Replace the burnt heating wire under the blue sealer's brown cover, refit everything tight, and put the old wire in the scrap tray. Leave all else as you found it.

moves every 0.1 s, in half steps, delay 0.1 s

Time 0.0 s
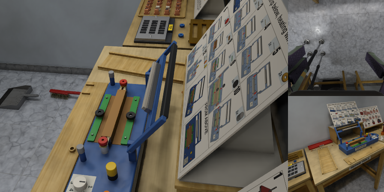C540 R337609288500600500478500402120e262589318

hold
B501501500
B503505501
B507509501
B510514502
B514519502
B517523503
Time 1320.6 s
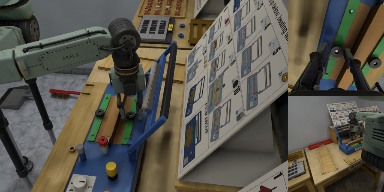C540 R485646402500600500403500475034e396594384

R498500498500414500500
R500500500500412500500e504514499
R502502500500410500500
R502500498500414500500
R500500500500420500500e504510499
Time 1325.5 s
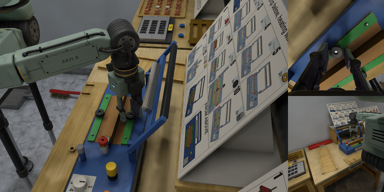C540 R484646402500600501426500432034e396598383

R500500498500414500500
R502500500500420500500e504508499
R502502500500428500500
R500500500500454500500
hold
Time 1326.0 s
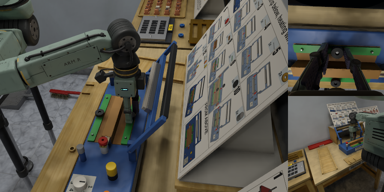C540 R484646402500600501495501400034e398602382

R500500500
hold
R500500500500500500489
hold
hold
hold
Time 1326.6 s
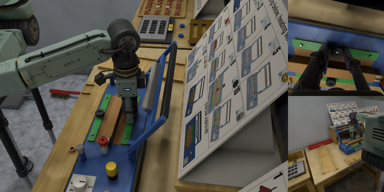C540 R484646402500600501502501400030e398602382

R501500504500500500500
hold
hold
R501500504500528500500
R501500504500560500500e498488502
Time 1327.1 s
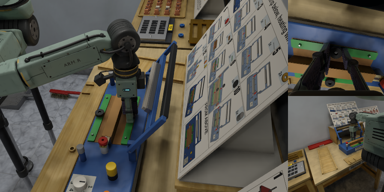C540 R484646401500600500502500400026e398602382

R501500504502576500500
R502500502502582500500e496486501
R502500502500584498500
R500500500500500500500
hold
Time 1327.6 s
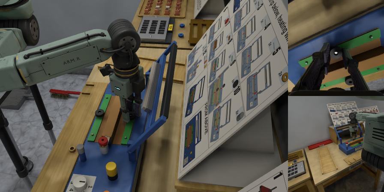C540 R484646401500600500439500421027e397599383

hold
hold
hold
R498500502500498500490
hold
hold
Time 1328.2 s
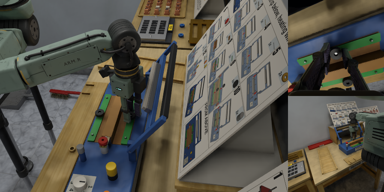C540 R485646401500600500452500412026e397601383

hold
hold
hold
hold
hold
R497500503502504502500
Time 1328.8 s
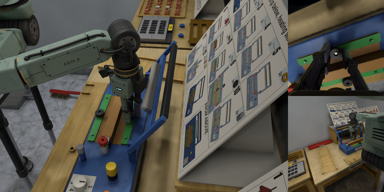C540 R484646401500600500452500412025e397601383

R497498503502508502500e500490502
R497498503500512500500
R497498503500512500500
R497498503502512502500
R498498502502514502500
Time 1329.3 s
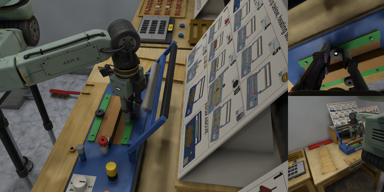C540 R484646401500600500447500415025e397600383

R498498502500514500500
R498498502500514500500
R498498502502512500500
hold
R498498502502506502500
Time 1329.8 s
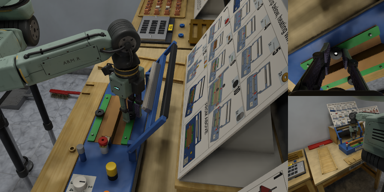C540 R484646401500600500438500421025e397599383

R498498502500508502500
R498500502500508500500
R498500502500506500500
R498500502502506500500
R498500502502508500500
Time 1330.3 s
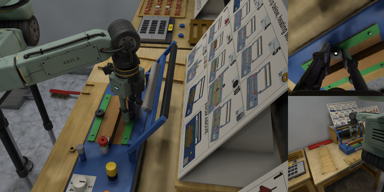C540 R484646401500600500435500424025e397599383

R498500502500508502500
R498498502500508502500
hold
R500498502502506500500
R500498502502508500500
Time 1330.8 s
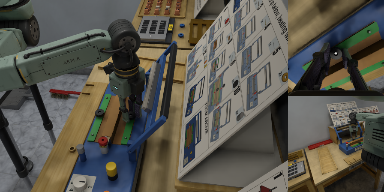C540 R484646401500600500432500426025e397599383

R500500502500508500500
R500500502500508500500
R498500502500508500500
R498500502502508502500
R500500502502508502500
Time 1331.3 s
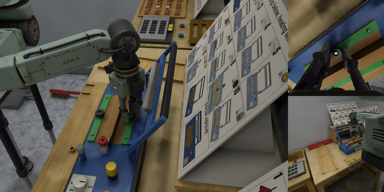C540 R484646401500600500429500429025e397599383

R500500502500506500500
R500500502500506500500
R500500502500506500500
R500500502502508500500
hold
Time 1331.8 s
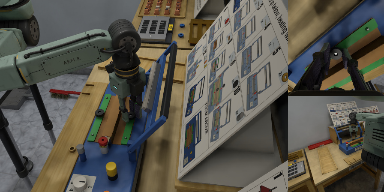C540 R484646401500600500426500433025e397599383

R499498504500508500500
R499498504500512500500
R499498504500514500500e498490502
R499498504502516500500
R499498504502516500500
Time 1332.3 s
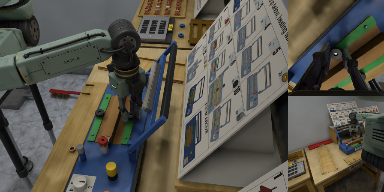C540 R484646401500600500421500439025e397598383

R500500502502516500500
R500500502500516500500
R500500502500516500500
R499500504500518500500
R500500502502518500500
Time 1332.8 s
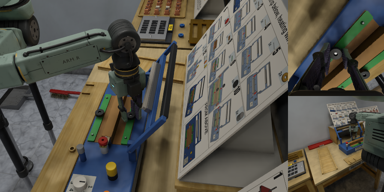C540 R484646401500600500414500449025e397598383

R500500502502516500500
R500500502500516500500
R500500502500514500500
R498498502500514500500
R498498502500516500500
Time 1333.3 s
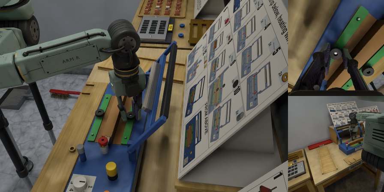C540 R484646401500600500408500461025e397597383

R498498502500516500500e498490502
R498498502502514500500
R498498502502514500500
R498498502500514500500
R498500500500512500500
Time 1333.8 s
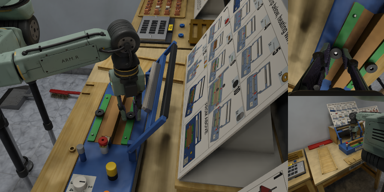C540 R484646401500600501404500472025e396596383

R498500500500510502500
R498500500500508502500
hold
hold
R498500498500506500500
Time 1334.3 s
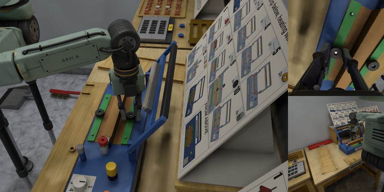C540 R484646402500600501402500478025e396596383

R498500498500508500500
R498500498500510500500
R498500498500512500500
R498500500500512500500
R498500500500512502500
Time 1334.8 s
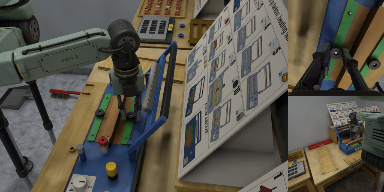C540 R484646401500600501401501484025e396596383

R498500500500512502500
R498498500500512500500
R498500498500512500500
R498500498500512500500
R500500498500512500500
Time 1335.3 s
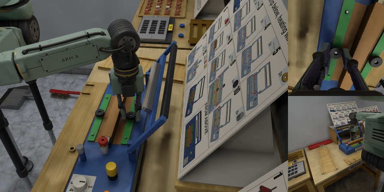C540 R484646402500600501400500491025e396596383

R500498498500512500500
hold
hold
R500498500500504500514
R500498500500504500509
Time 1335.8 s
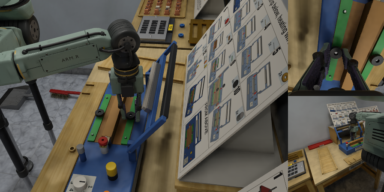C540 R484646402500600501400500495025e396595383

hold
R500500500
hold
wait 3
R500494500
R500488500e500486502
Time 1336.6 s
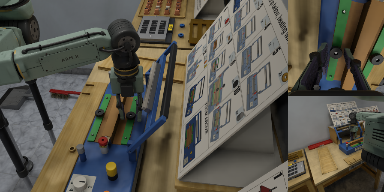C540 R484646401500600501400500497035e396595383

R500484500
R500482500
R500482500
R500480502
R500478502
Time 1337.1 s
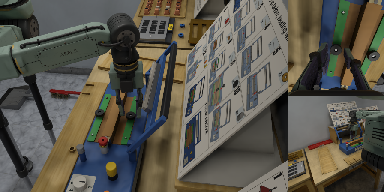C540 R484641401500600501400500497034e396592384

R500476502
R500476502
R496476501500498500500
R492476498500490500500
R490474498500482502540
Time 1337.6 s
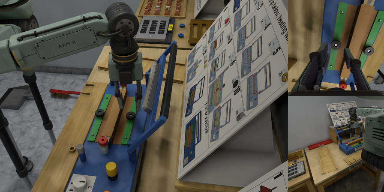C540 R484635402500600501400500496035e396590385

R487474501500474502540
R485476503500470500540e489492502
R483480502500468500540
R479480502500468500537
R477482501500468500500e477484503
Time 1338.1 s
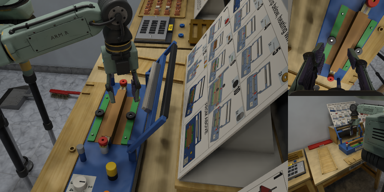C540 R480628402500600500404500472056e394588385

R475482501500466500500e472468508
R475480503500466502500
R476480505500468500500
R476482505500468500500
R475480503500468500500e484500500
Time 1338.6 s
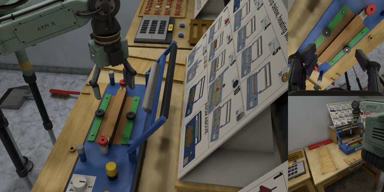C540 R474623403500600500417500444084e388585386

R477480503500468502500
R476482505500468502500e480484508
R476484505500468500500e473474512
R476482505500470500500
R479482504500472500500
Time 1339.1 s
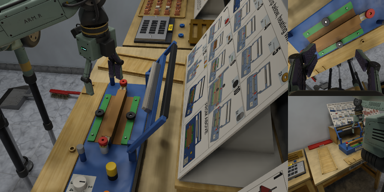C540 R467618404500600500439500421084e382582387

R481486504502472500500e488502499
R481486504502472502500
R483486502500474500500e484488507
R485486503500476500500e477476511
R484488500500478500500
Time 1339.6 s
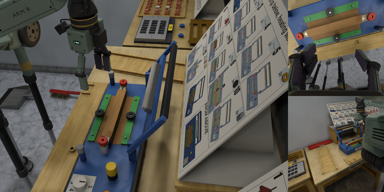C540 R462614405500600500462500407084e378581388

R484488500500480500500
R485490501500482500500
R487490501500482500500e491500502
R487492501500484502500
hold
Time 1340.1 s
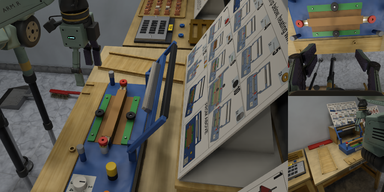C540 R457610405500600500481500402084e374581388

R500500502500498500500
hold
R500500500
hold
hold
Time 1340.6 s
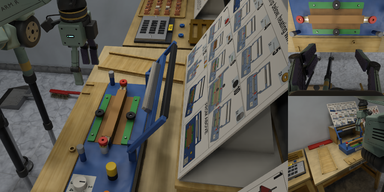C540 R456610406500600500485500401084e374581388

hold
hold
hold
hold
hold
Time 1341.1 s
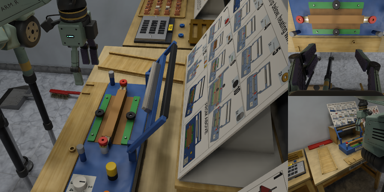C540 R456610406500600500485500401084e374581388

done
